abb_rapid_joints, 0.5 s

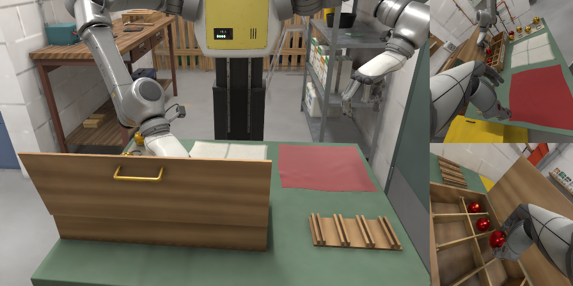R joints 91 40 -125 79 14 -5 100, 773 -79 95, 12 4 -99, 75 65 12, 29, tips 13 18 134, 16 77 135, 7 49 68, -11 47 60. L joints 61 98 -70 128 110 -39 -28, 503 347 202, 0 0 -100, -46 89 -1, 68, tips 12 -9 134, 26 -93 136, 7 -93 135, -11 -44 71. Torso joints 782. Base. Camera 1345 72 539, -88 -12 -47, -11 99 -3
T_ROB_R: MoveAbsJ [91.0,39.5,-125.2,78.8,14.2,-4.6,99.6], vmax, fine, tool0;
T_ROB_R: g_MoveTo 28.9;
T_ROB_R: Set_thumb [13.2,17.7,134.0];
T_ROB_R: Set_index [15.8,76.9,135.1];
T_ROB_R: Set_middle [7.0,48.7,67.5];
T_ROB_R: Set_ring [-10.8,47.1,60.0];
T_ROB_L: MoveAbsJ [61.1,97.9,-70.3,128.1,110.0,-38.5,-27.8], vmax, fine, tool0;
T_ROB_L: g_MoveTo 68.2;
T_ROB_L: Set_thumb [11.7,-8.8,134.3];
T_ROB_L: Set_index [25.7,-93.1,135.5];
T_ROB_L: Set_middle [7.1,-93.4,135.4];
T_ROB_L: Set_ring [-10.8,-43.8,71.3];
Set_torso [782.4];
Set_base [0.0,0.0,0.0];

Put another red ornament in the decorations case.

T_ROB_R: MoveAbsJ [88.8,39.0,-124.0,77.4,13.6,-4.9,98.7], vmax, fine, tool0;
T_ROB_R: g_MoveTo 13.7;
T_ROB_R: Set_thumb [13.2,29.8,132.2];
T_ROB_R: Set_index [17.5,65.7,133.4];
T_ROB_R: Set_middle [7.0,49.2,67.9];
T_ROB_R: Set_ring [-10.8,47.2,60.0];
T_ROB_L: MoveAbsJ [61.1,97.8,-70.3,128.1,110.0,-38.6,-27.8], vmax, fine, tool0;
T_ROB_L: g_MoveTo 68.3;
T_ROB_L: Set_thumb [11.8,-9.2,134.3];
T_ROB_L: Set_index [25.7,-92.7,135.5];
T_ROB_L: Set_middle [7.0,-92.9,135.4];
T_ROB_L: Set_ring [-10.8,-43.8,71.4];
Set_base [0.1,0.1,0.0];
